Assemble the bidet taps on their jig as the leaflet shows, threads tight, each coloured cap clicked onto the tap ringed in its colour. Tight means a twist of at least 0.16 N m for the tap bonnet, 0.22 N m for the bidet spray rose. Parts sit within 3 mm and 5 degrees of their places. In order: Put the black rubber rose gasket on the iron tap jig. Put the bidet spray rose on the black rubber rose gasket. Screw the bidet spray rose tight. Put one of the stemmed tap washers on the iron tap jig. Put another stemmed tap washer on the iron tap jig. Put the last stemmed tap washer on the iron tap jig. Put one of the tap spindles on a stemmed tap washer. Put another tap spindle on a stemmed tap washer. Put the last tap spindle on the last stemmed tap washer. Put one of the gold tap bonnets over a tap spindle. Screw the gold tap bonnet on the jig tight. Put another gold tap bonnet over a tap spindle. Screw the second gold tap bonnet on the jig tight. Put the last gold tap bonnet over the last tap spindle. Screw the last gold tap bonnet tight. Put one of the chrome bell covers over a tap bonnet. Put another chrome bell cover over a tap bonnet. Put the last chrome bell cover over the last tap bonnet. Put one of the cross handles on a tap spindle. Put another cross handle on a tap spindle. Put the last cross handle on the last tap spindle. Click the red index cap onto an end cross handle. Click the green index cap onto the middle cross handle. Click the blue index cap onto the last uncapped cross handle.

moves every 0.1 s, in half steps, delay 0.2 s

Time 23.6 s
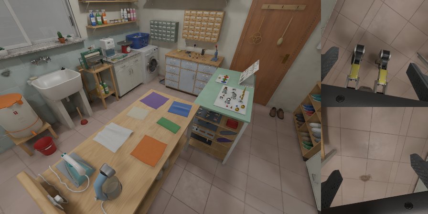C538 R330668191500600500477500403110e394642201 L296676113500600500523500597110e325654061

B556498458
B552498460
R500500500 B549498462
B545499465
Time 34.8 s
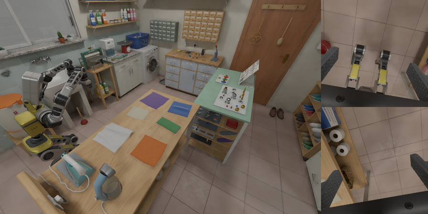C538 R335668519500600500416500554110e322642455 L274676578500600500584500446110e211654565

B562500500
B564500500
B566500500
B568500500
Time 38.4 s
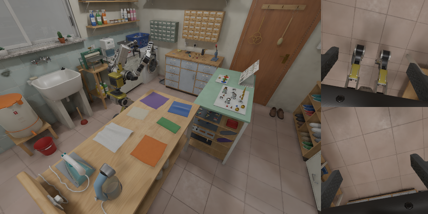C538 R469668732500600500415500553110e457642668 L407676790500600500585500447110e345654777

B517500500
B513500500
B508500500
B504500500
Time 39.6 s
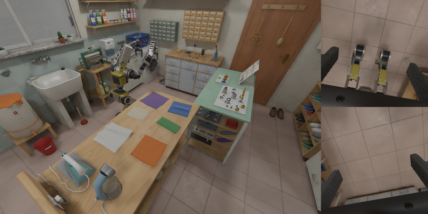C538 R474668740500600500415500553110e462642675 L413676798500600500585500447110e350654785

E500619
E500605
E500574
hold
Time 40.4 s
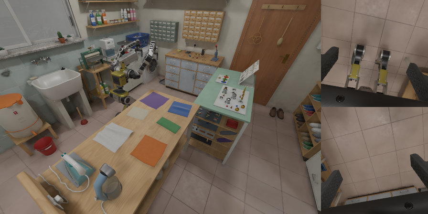C538 R474668740500600500415500553110e462642675 L413676798500600500585500447110e350654785

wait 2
E508492
E532469
E564436
E595405
E613386
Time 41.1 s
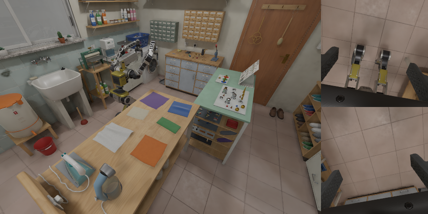C538 R474668740500600500415500553110e462642675 L413676798500600500585500447110e350654785

E614386
E596404
E563437
hold
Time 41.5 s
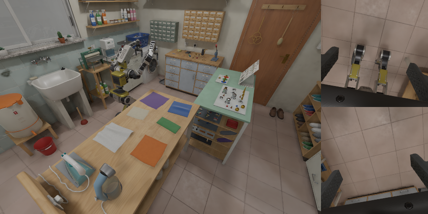C538 R474668740500600500415500553110e462642675 L413676798500600500585500447110e350654785

hold
hold
hold
hold
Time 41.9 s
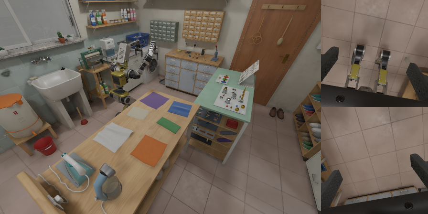C538 R474668740500600500415500553110e462642675 L413676798500600500585500447110e350654785

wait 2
B502500498
B507500493
B513500486
B519500479
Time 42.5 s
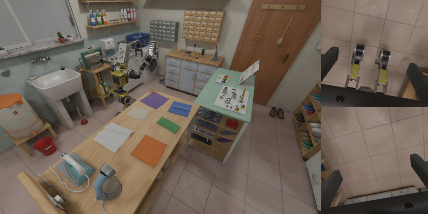C538 R475668740500600500416500554110e462642675 L413676798500600500584500446110e350654785

B524499473
R502500499 B530499468
B535499462
L503500501 B540499456
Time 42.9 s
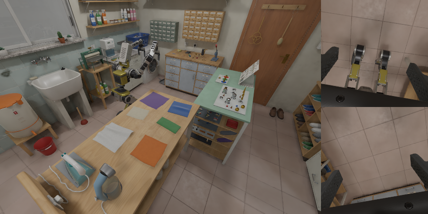C538 R484668739500600500420500560110e466642676 L428676802500600500580500440110e364654795

B545498451
B549497446
L502502499 B553497442
B557497438
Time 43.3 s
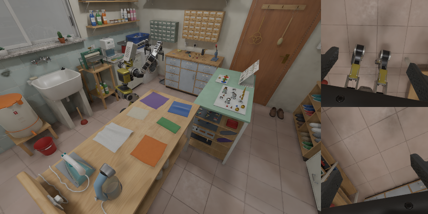C538 R501668737500600500430500572110e474642676 L455676807500600500570500429110e391654809

B560496434
R501502499 B563496430
B566495427
B569495425
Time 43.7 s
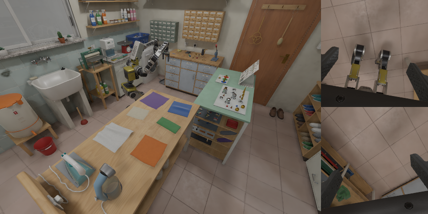C538 R523668729500600500446500584110e484642675 L492676807500600500554500416110e429654822

B570495423
B571495421
B572495420
B573495420
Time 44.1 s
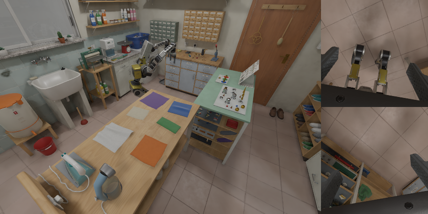C538 R546668714500600500467500594110e495642671 L534676798500600500533500406110e477654826

B573495420
L501500498 B572494420
B571494421
B570495423
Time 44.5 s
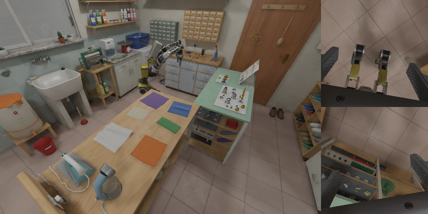C538 R566668694500600500491500600110e506642664 L574676778500600500509500400110e526654819

B568496425
B566496428
B564496431
B560496434
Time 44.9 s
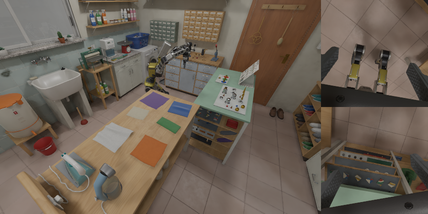C538 R579668671500600500514500599110e514642656 L607676750500600500486500401110e569654802

B557497437
B553497441
L500500502 B549498446
B544498452
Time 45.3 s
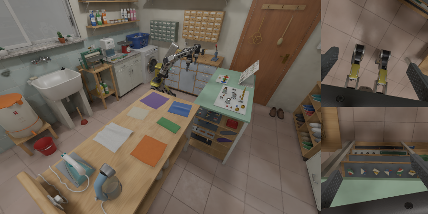C538 R586668649500600500533500594110e520642647 L629676722500600500467500406110e602654780

B539498457
B534499462
B529499468
R501498502 B524500474
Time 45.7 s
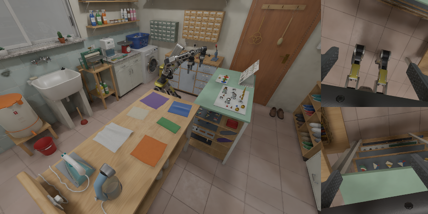C538 R588668635500600500544500590110e522642642 L639676702500600500456500410110e618654765

B519500480
R501500502 B513500486
R501500502 L499498503 B507500492
L499498503 B505500497
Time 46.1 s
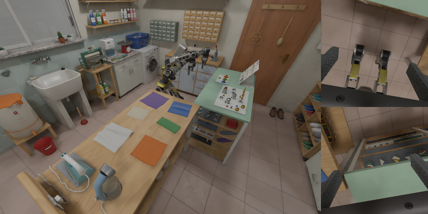C538 R589668626500600500551500586110e524642638 L645676689500600500449500414110e630654751

B514500500
B530500501
B544500500
B552500500
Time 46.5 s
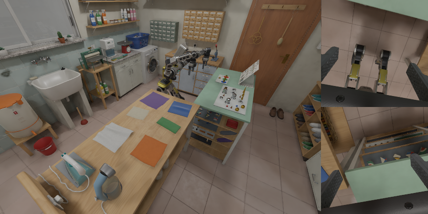C538 R593668623500600500552500586110e529642634 L650675686500600500448500414110e636654748

B553500500
B547500500
B535500500
B519500500
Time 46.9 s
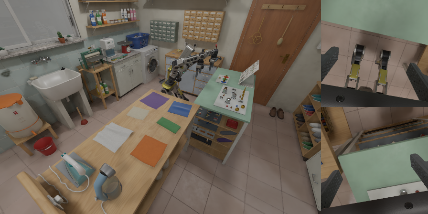C538 R611668612500600500552500586110e544642625 L668676675500600500448500414110e651654739

hold
hold
hold
hold
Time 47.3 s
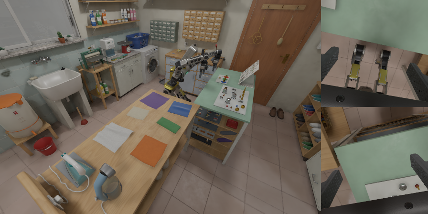C538 R617668609500600500552500586110e552642620 L674676672500600500448500414110e659654734

hold
hold
L506500504499500498500
L515502508498500496500e502494514
L529504519497498493500e503488530
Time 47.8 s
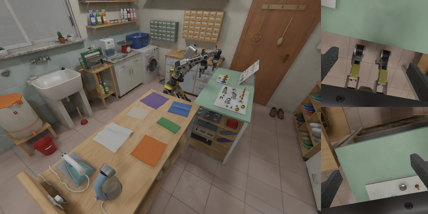C538 R617668609500600500552500586110e552642620 L674676672501600500448500414110e659654734

L544506528495498489500e504486542
L562510537494496487500e512490554
L571514544492496484500e517498560
L578514547491496482500
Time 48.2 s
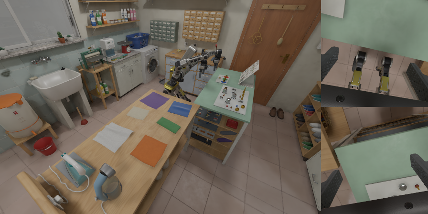C538 R617668609500600500552500586110e552642620 L684677678508600496450501413110e661651743

L579510549491496482500
L579506551491494482500
L579506551491494482500
L579510549491496482500
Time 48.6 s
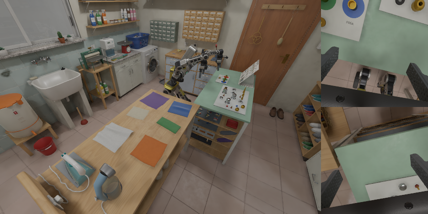C538 R617668609500600500552500586110e552642620 L701680688521597490453502412110e665653756

L578512547491496482500
L579510549491496482500
L578508552491494482500
L577508550491494482500
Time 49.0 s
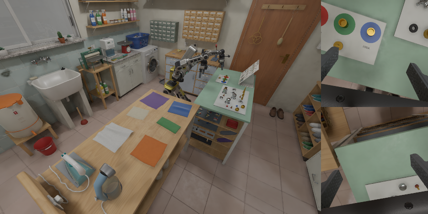C538 R617668609500600500552500586110e552642620 L718682699535593485456502410110e669658767

L577510546491496482500
L579510545491496482500
L580508548491496480500
L580508548491494480500
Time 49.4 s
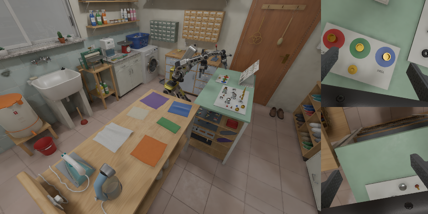C538 R617668609500600500552500586110e552642620 L735684710547586481460501408110e671663775

L579506549491494482500
L572506545492496484500
L562508542493496486500
L546506531494496487500e501510515
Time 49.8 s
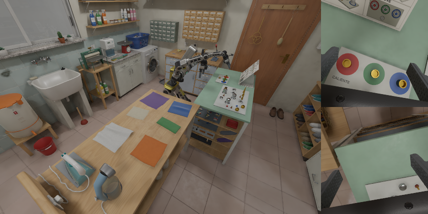C538 R617668609500600500552500586110e552642620 L751685719558578478463501407110e672667780

L532502520496498491500
L516498510
L507500506499500498500
hold
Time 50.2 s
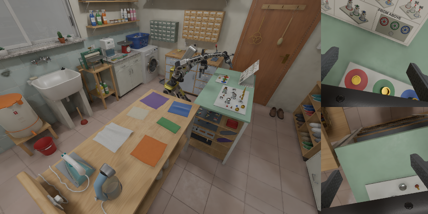C538 R617668609500600500552500586110e552642620 L760686725564573476465500406110e673670782

hold
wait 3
R500494500e500494500 L500494500e500492500
R500482500e500482500 L500482500e500480500
R500470500e500468500 L500468500e500468500
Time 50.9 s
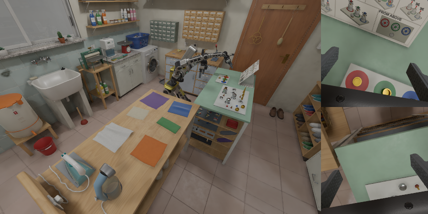C538 R617668609500600500552500586110e552642620 L760686725565572476465500406110e673671783

R500458500e501460502 L500458500e500460500
R500450500e504456503 L500450500e500456496
R500450500e504458503 L500452500e500456496
R500458500e501460502 L499458498e499458498
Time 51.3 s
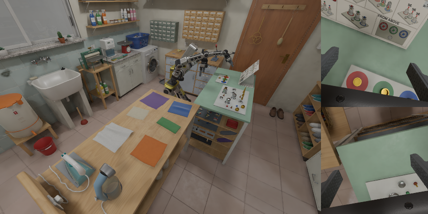C538 R617660609500600500552500586110e552634621 L760678726565572476465500406110e673662782

R500460500e500460500 L500460500e500460500
R500460500e500460500 L500460500e500460500
R500460500e500460500 L500460500e500460500
R500460500e500460500 L500460500e500460500
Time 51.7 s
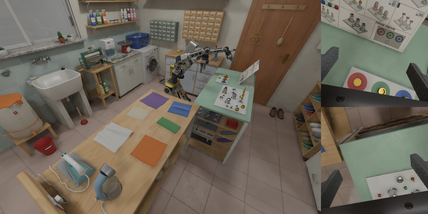C538 R617650609500600500552500586110e553625621 L760668725565572475465500406110e672653782

R500462500e499460498 L500462500e501462502
R500460500e500460500 L500460500e500460500
R500460500e500460500 L500462500e500460500
R500462500e500460500 L500460500e500460500
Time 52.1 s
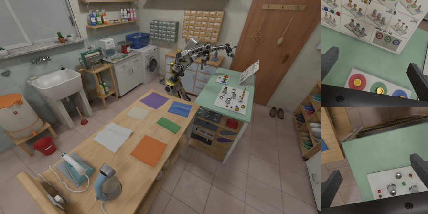C538 R617643609500600500552500586110e553618621 L760661726565572475465500406110e673646782

R500462500e499460498 L500462500e500460500
R500460500e500460500 L500460500e500460500
R500464500e499460498 L500464500e501462502
R500474500e494464496 L500474500e501466506
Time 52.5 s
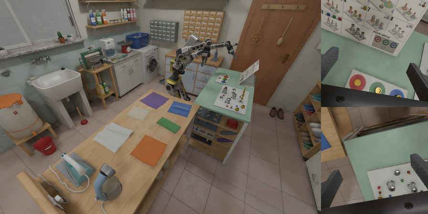C538 R617633609500600500552500586110e553607621 L760651726565572476465500406110e673635782

R500488500e496480495 L500488500
hold
hold
hold
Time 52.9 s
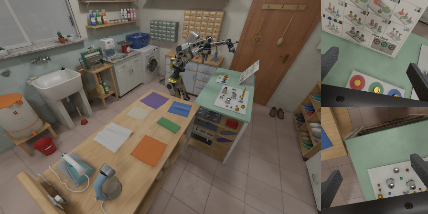C538 R617628609500600500552500586110e552602620 L760646725565572475465500406110e673630783

hold
hold
B506500500
B519500500
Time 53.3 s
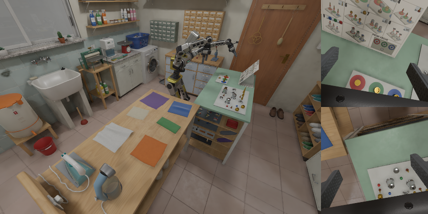C538 R617628609500600500552500586110e552602620 L760646726565572476465500406110e673630783

B531500500
B533500500
B523500500
B508500502
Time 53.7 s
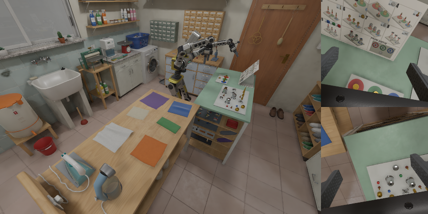C538 R623628605500600500552500586110e558602617 L766646722565572475465500406110e679630779

B499500507
B498500516
B501500525
B502500533
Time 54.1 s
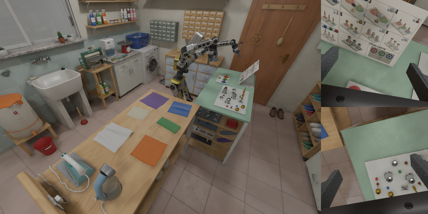C538 R629628603500600500550500586110e565602613 L771646722565572476466500406110e682630778

R503500501 L501502502 B502500541
B503500548
L499500504 B503500555
L502500501500498500500 B504500561
